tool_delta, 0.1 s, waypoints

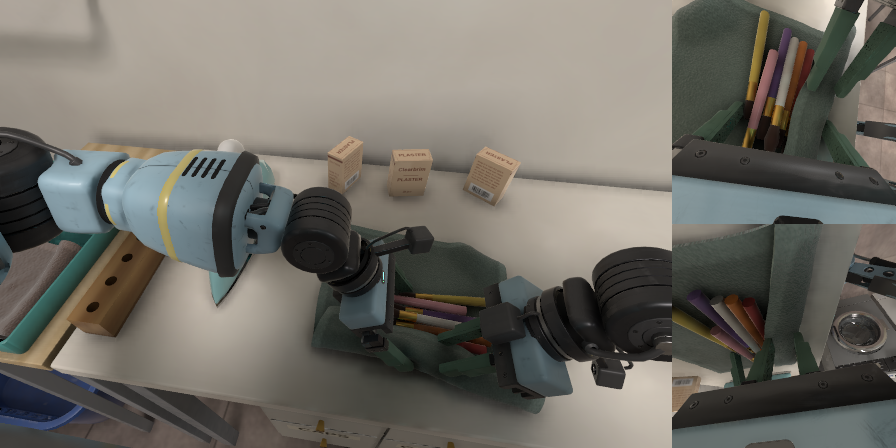R 146 418 150, -56 82 9, -15 1 -99, 28. L 95 438 201, 55 83 -12, -15 -4 -99, 108. Base. Head 9 49. Camera 1279, 0 75 66, 100 0 0

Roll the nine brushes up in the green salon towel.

R506502498508501495504 L501500500500500500500 B500500500 E501500
